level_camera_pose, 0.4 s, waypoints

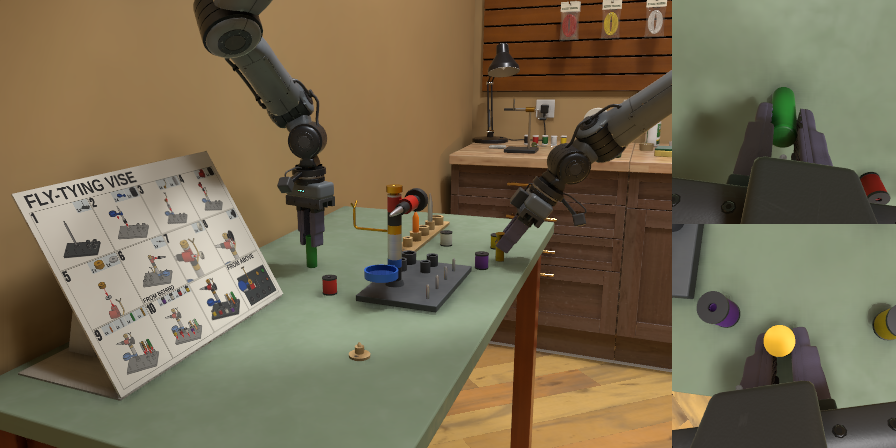R 344 386 1339, -57 82 11, 18 0 98, 17. L -60 365 1333, 0 100 0, 76 0 -65, 21. Base. Camera 424, -1 24 97, 100 3 0
R586597585443582511518500598017 L485591583500600500576500435021 B500500500

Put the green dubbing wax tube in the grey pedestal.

R585584584443582510516500599011 L485591583500600500576500435016
